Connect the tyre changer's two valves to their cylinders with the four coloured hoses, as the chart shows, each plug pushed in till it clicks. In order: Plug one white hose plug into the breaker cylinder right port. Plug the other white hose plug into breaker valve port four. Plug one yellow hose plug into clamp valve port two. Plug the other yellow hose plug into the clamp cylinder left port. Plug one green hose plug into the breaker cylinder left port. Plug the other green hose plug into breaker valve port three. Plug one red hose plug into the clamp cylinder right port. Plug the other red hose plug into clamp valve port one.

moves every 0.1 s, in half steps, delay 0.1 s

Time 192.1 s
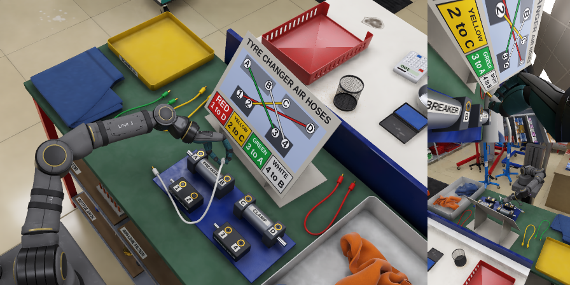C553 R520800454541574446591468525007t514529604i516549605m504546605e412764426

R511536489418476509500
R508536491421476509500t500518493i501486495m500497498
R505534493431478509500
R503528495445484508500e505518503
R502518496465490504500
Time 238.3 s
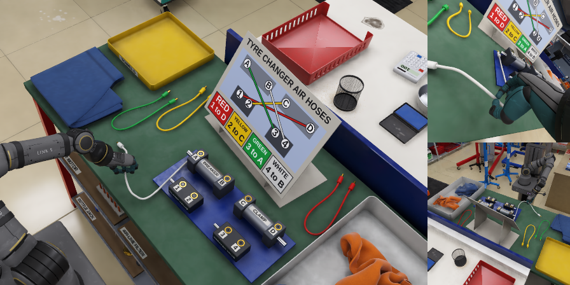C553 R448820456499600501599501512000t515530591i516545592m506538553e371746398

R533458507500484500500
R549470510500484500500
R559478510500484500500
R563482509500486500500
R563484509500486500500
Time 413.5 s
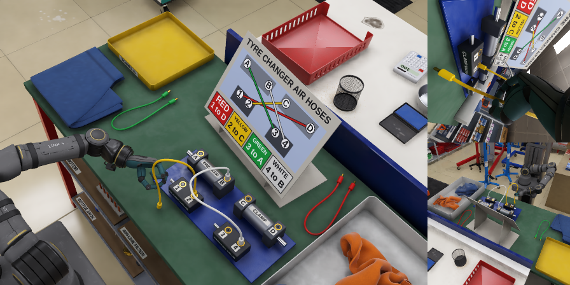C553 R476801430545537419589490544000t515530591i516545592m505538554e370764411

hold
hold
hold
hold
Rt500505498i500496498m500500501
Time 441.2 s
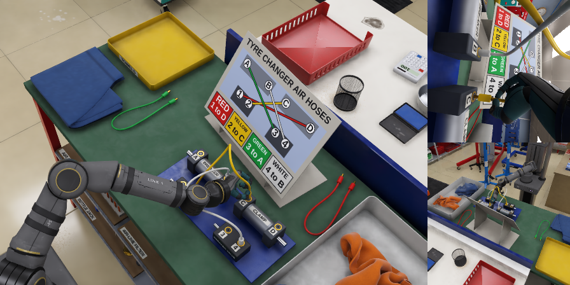C553 R540806433575566496524478594000t515531591i516545593m506538554e426753406

hold
hold
hold
R500502500498500497500t501508496i501492495
R500504500495498491500m500500499
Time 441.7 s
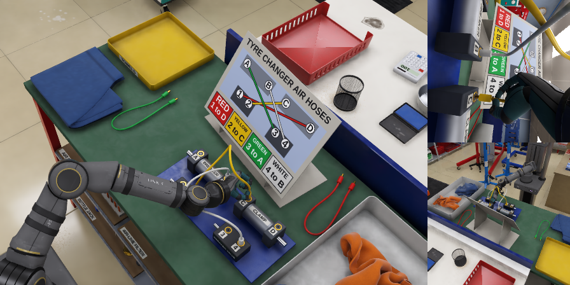C553 R540807433575565496524478594000t515531591i516545593m506538554e426754406

R500506500493496485500
R500508500494496479500
R500510500491494476500
R502512499492496473500
R502512499491496476500
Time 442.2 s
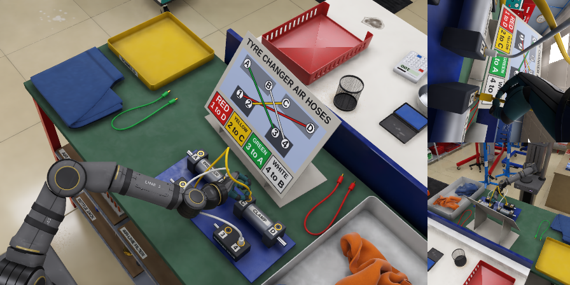C553 R539807433582557496519479596000t515531591i516545592m506538553e424757409

R503512500494496479500
R503512500494496487500
R503514500
R503514500
R503514500499500498500
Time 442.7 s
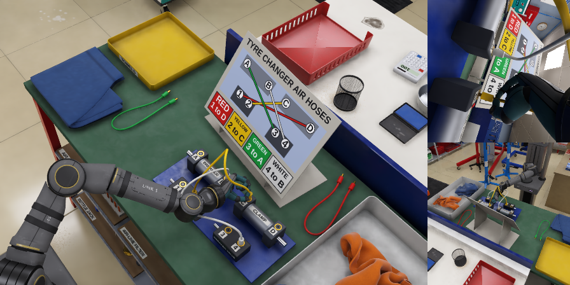C553 R540808433588547496515481597000t515531591i516546592m506538553e422763412

R503514500t501508496
R504516499
R504516499
hold
hold
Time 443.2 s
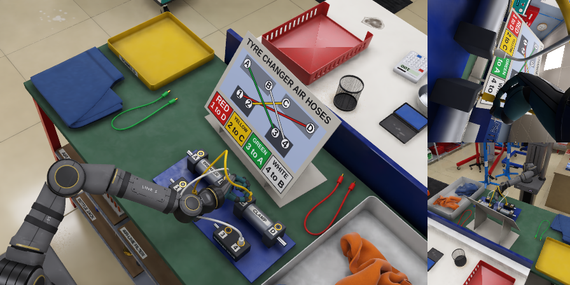C553 R539809433588547496515481597000t514531590i516546592m506538553e422764413

hold
hold
hold
hold
R503512500
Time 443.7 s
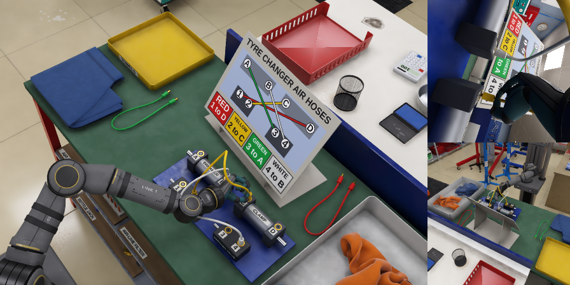C553 R539809433588547496515481597000t514531590i516546592m506538553e422764413

hold
R499508498
hold
R500510500
R500510500
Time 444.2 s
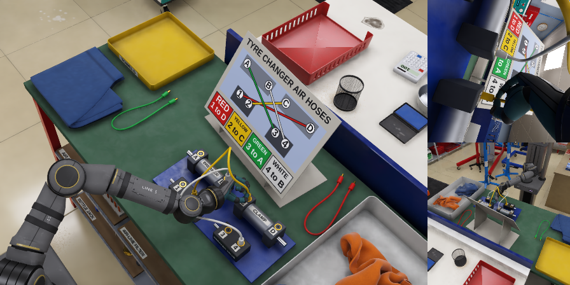C553 R539810433588547496515481597000t514531590i516546592m506538553e422764413

R500512500
hold
hold
R503512500
hold
hold
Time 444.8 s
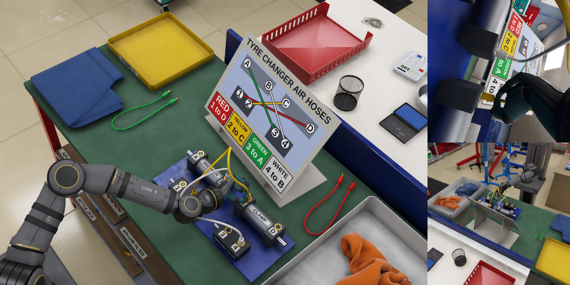C553 R539810433588547496515481597000t513531590i516546592m506538553e422764413

hold
hold
R502506499
R502500499
R502496499
R502494499
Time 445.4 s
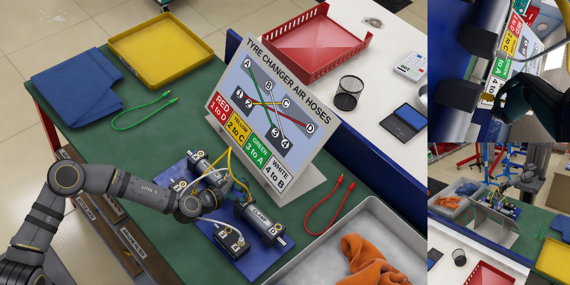C553 R539809433588547496515481597000t513531590i516546592m506538553e422764413

R502494499
R502492499
hold
Rt502506497i501494497
Rt502504498i501495498m500500501
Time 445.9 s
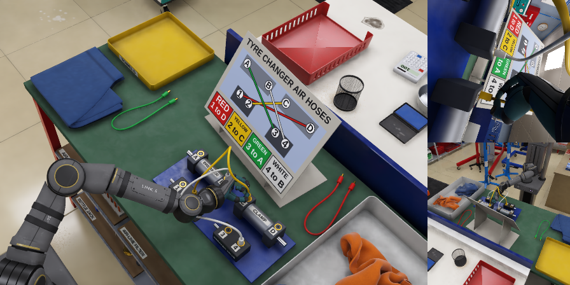C553 R539809433588547495515481597000t513531591i516545592m506538553e422763413

Rt502505498
Rt502506498i501494497
Rt502507497
Ri501493496
Rt502508496m500500499
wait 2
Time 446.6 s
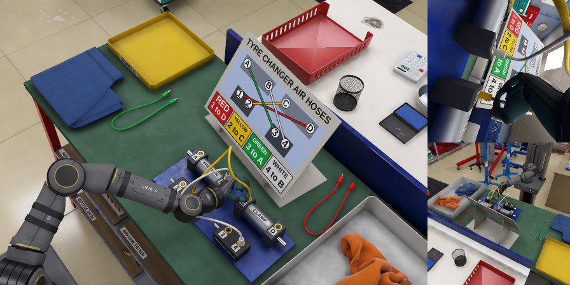C553 R539809433588547496515481597000t513531591i516545592m506538553e422763413

R499500498
R500504500
R500506500t502507496i501494496m500500501
R502506499t502501498i500501498m500499504
Rt501493500i499509499m499501506
Rt502491500i499511499m499499506
Ri499510500m500500503
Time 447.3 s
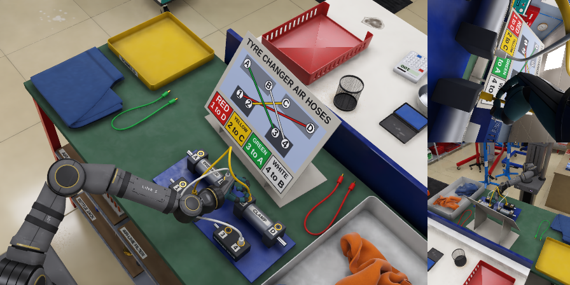C553 R539809433588547496515481597000t514530590i515547591m506537556e422764413

Rt500496500m500500502
Rm500500503
hold
R497500500
R492500499
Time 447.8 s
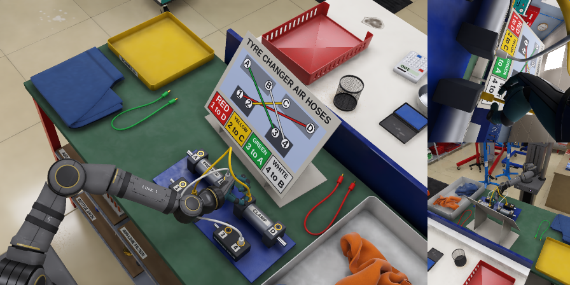C553 R539810433588547496515481597012t514522591i514557591m505537562e422764413

R489500499i500499500
R486500498
R486500498
R484498500
R484498500
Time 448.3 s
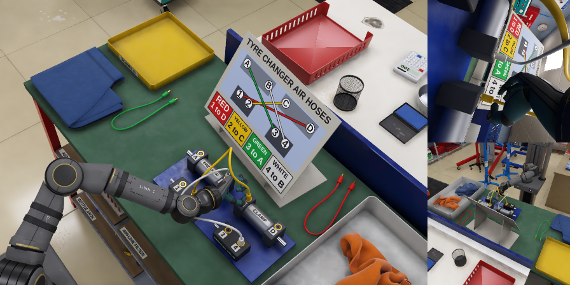C553 R537810433588547496515481597012t514522591i514557591m505537562e420763413

R484498500
R484500500
R484502500
R487502500
hold
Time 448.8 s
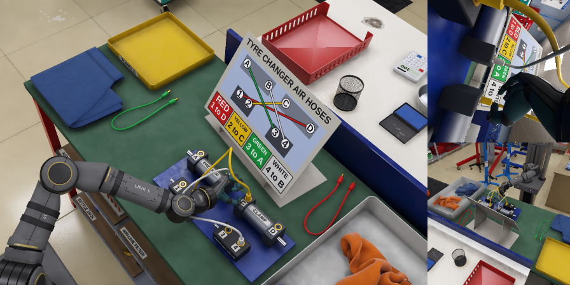C553 R534810433588547496515481597012t514522591i514557591m505537562e417762414

hold
hold
hold
R500500497500502500500t500505500i500495500
R502500493500504497500
R503498488499508496500i501495500
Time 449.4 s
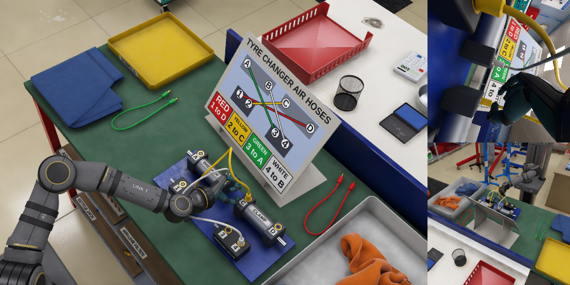C553 R533810433588547495515481597009t514524591i515554591m505537562e416762414

R503498485499510496500i500497500
R503498485499512496500i500498500
R503498485499512496500t500502500
R503500485499512496500t500498500
R503500485499512496500t501501499i501496499m500500499
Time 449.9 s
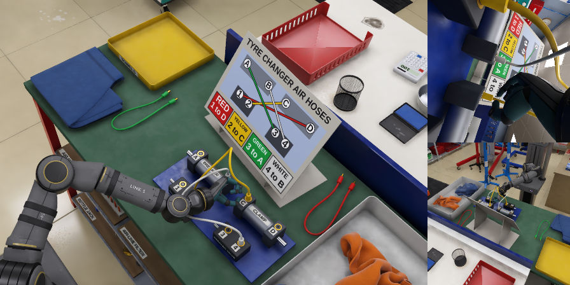C553 R534809430589544488522481596004t514527591i515551592m505537562e414764415

R503500485499510496500t500499500i500499500m500500501
R503500485499510496500t500503499i500498499m500500499
R503500485499510496500t500502500i499501500m500500501
R503500485498512494500
R503500485498512494500i500501501e492508503
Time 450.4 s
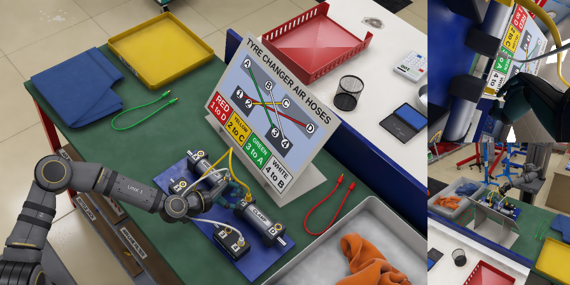C553 R534810427589541482527481594002t514529590i515549591m505536562e413766416

R504500486499510496500
R505500483499510496500e498500501
R505500483499510496500
R505500483499512496500e498502501
R506500485499512496500
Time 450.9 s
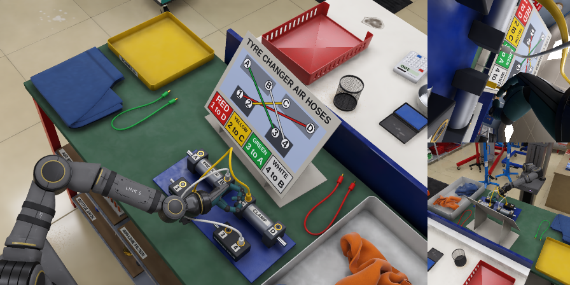C553 R535809424589538476533481592002t515529590i515550592m505537563e412767417

R506500485500512497500
R506500485499510498500e498502501
R505500483499510498500e498502501
R505500483498510497500e498502501
R504502486499512496500
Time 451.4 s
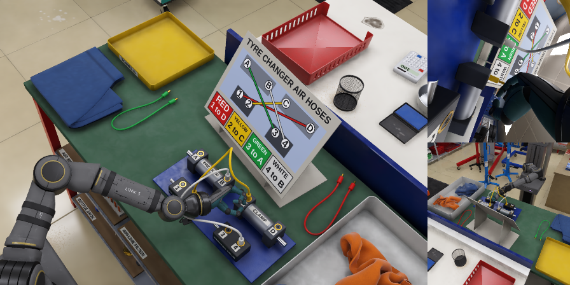C553 R536809421588536469540481590002t515529590i515550592m505537563e412768417

R504500486499512496500e497508502
R504500486499510496500
R504500486499510498500
R506500485499510498500e501506502
R506500485499510498500
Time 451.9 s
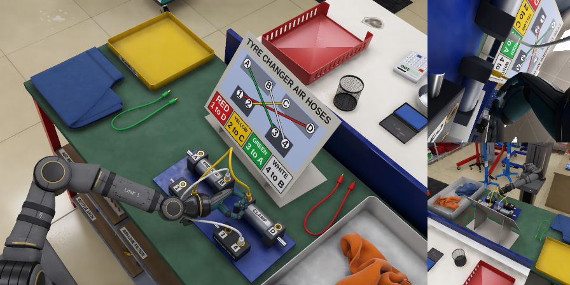C553 R536809418586534462546481587002t515529590i515550592m505537563e411769418

R506502485499510498500
R506502485499512498500e501506502
R507500487500512500500
R509500485500512500500
R509500485500510500500
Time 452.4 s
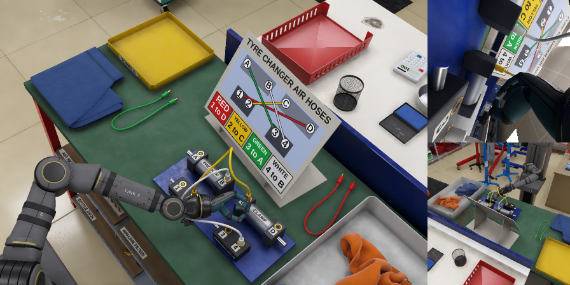C553 R537810415583533456552481583002t515529590i515550592m505537563e411770418

R509500485500510500500
R509500485500510500500e503510500
R509500485500510500500
R509500485499510498500e503510500
R509500485499510498500
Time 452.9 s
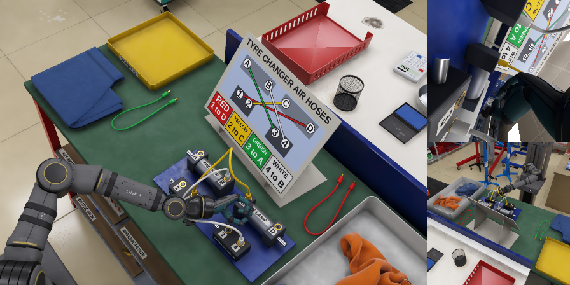C553 R539810412580533450558481579002t515529590i515550592m505537563e412773418

R507500487500510500500
R509500488501510502500
R510500487502510503500
R510498487502510503500e510498497
R513498487502510503500
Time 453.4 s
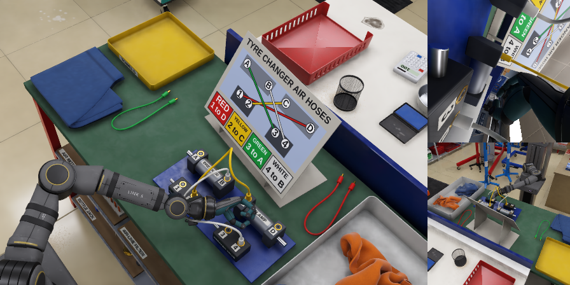C553 R540810409576534445563481575002t515529590i515550592m505537563e413774418

R513498487504510502500
R513498487504510502500
R513498487502508503500
R514498489502508503500
R514498489502508503500
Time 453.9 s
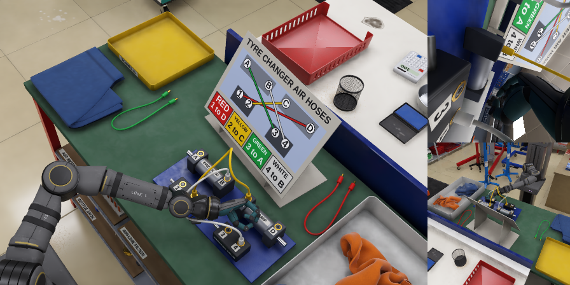C553 R543810407572536441568481571002t515529590i515550592m505537563e415775418

hold
hold
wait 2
R502500499
R505500496502502503500
R511498494504504505500
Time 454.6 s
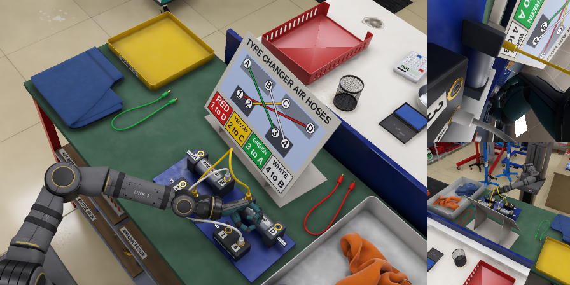C553 R544810406570538439570481569002t515529590i515550592m505537563e417776417

R513498494505506506500
R516496495507506505500
R516496495507506505500
R516494495508506507500
R516494495508506507500
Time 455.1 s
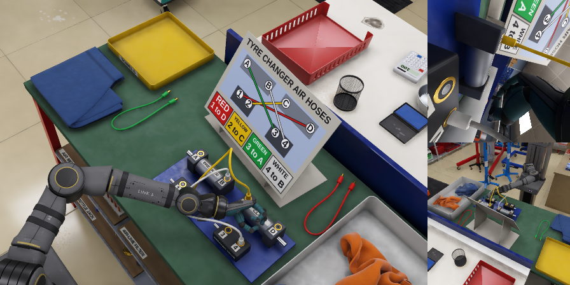C553 R546809405566542438573481565002t515529590i515550592m505537563e420775416

R518492494508506507500
R516494495506506508500
R516494495506506508500
R516492498508506507500
R516490498508504507500
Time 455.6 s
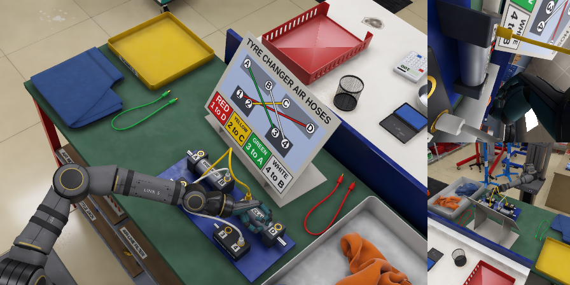C553 R549808405562548438577481562002t515529590i515550592m505537563e423773415

R516488498508504507500
R513488497508502507500
R513486497508502507500
R513486497509502505500
R513486497509502505500
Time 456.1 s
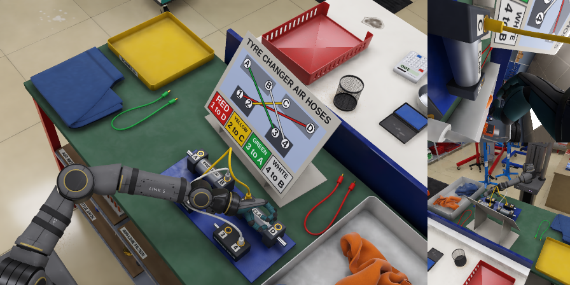C553 R552806404558554439579482559002t515529590i515550592m505537563e427770412

R513486497509502505500
R512486499508502507500
R512484499507502505500
R510484500507500505500
R510484500508500504500
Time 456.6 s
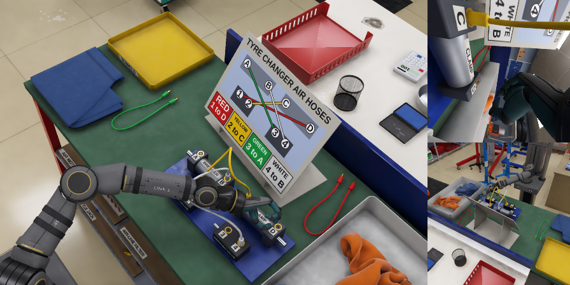C553 R554804404555559441580481557002t515529590i515550592m505537563e430766410

R509484498509500505500
R507484499508502507500
R507484499507500505500
R507484499507500505500
R507484499507500505500
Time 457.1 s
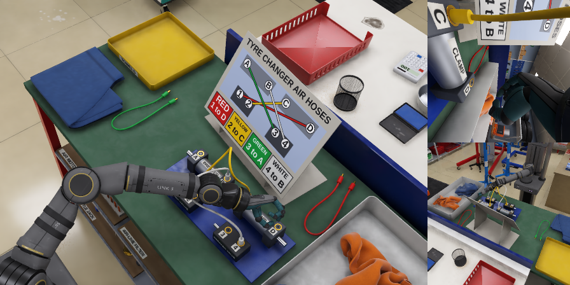C553 R555801404553564444581481555002t515529590i515550592m505537563e432763407

R507482499508500504500
R506482501507500505500
R506482501507500505500
R506482501505500503500
R504482499505500503500
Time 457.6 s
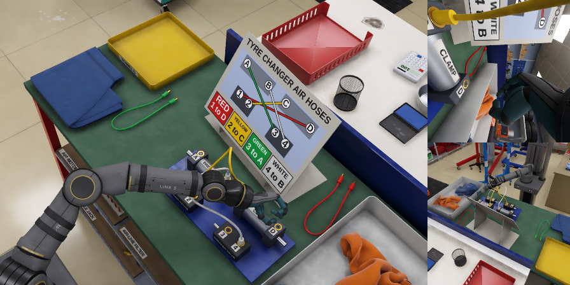C553 R556798405551568447582482555002t515529590i515550592m505537563e434760405

R504484499507498502500
R503484500505498503500
R503484500505498503500
R503484500505498503500
R503484500505498503500
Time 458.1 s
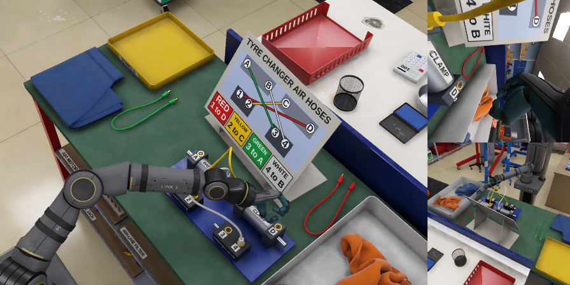C553 R557795405550571450582481555002t515529590i515550592m505537563e435757402

R503482500505498503500
R503482500505498503500
R503484500
R503484500505500503500
R503484500
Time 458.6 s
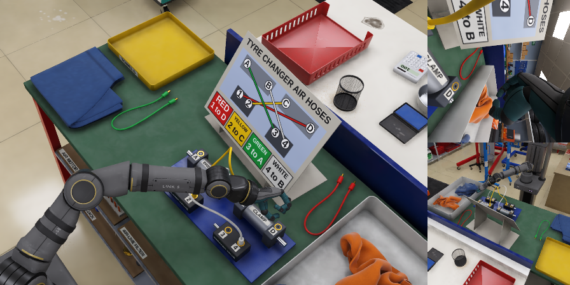C553 R557792405549573452581481555002t515529590i515550592m505537563e436755400

R503486500504500502500
hold
hold
hold
R500496500t500499500i500501500
R497482500503502500500t500495500i499504499
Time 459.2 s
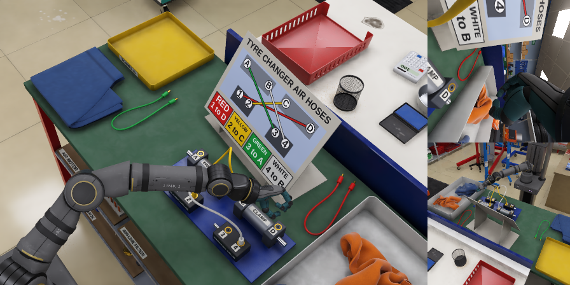C553 R558790405548575454582481555002t515529590i515550592m505537563e437754399

R496460501506506501500
R491428505511512501500i499503500
R487404510516518500500
R476400514521526501500
R464408519527532502500
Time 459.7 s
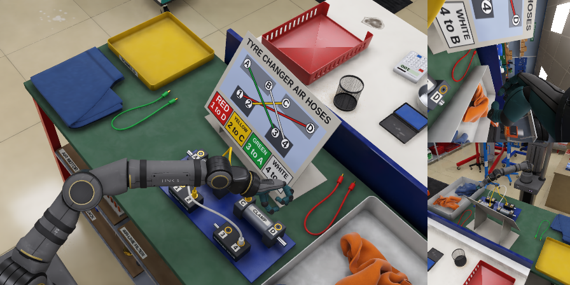C553 R556780406545578456585478548008t515524590i515554592m505537563e436753398

R449420520530536502500
R439432523532538502500
R428442521532540502500
R421452522534540504500
R415464524534540504500
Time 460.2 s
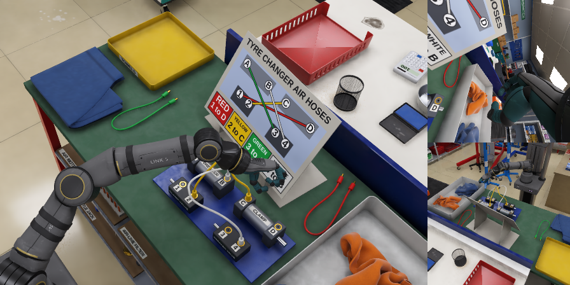C553 R545766411534587463594472521009t515524590i515554592m505537563e430751401

R411476527534540504500
R408486532532540502500
R405492534532540502500
R400496535532540502500
R395498537532540505500
